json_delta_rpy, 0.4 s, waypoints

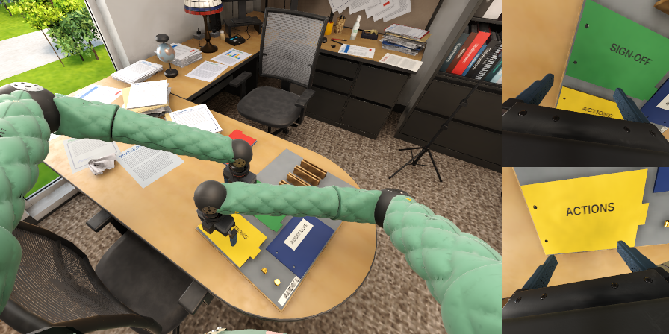R 474 119 80, 0 0 -100, -55 -84 0, 110. L 638 58 80, 0 0 -100, -55 -84 0, 110. Base. Head 2 48. Camera 142 5 784, 66 2 -75, 3 -100 0

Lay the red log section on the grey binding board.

{"right": {"position": {"x": 110.2, "y": -34.4, "z": 2.9}, "rotation": {"roll": 0.4, "pitch": 0.1, "yaw": 28.0}}, "left": {"position": {"x": 123.2, "y": 50.4, "z": 2.7}, "rotation": {"roll": -0.1, "pitch": 0.1, "yaw": 27.9}}, "base": {"forward": 0.0, "left": 0.1, "turn_left": 0.0}, "head": {"pan": 0.0, "tilt": -0.1}}
